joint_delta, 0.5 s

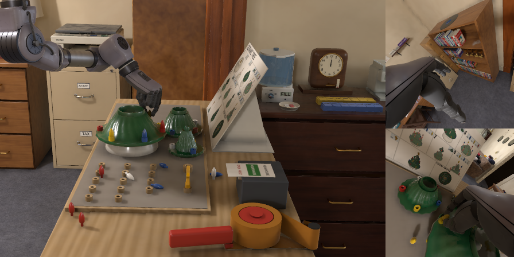R joints -10 8 89 -29 -72 85, 357 -424 958, 0 0 -100, 26 -97 0, 1, tips 15 34 124, 21 55 125, 5 45 63, -12 43 56, -28 40 51. L joints -5 128 127 86 -36 55, 488 386 1467, 0 0 -100, -100 0 0, 96, tips 15 12 123, 26 -105 124, 5 -106 125, -16 -106 122, -40 -102 103. Torso joints 804. Base. Camera -838 -1246 1439, 82 46 -34, 50 -87 3

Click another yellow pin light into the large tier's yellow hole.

R498497489494510506499t505514495i499486494m500499501r500500500l500500500 L501500500501499499500 B500500500
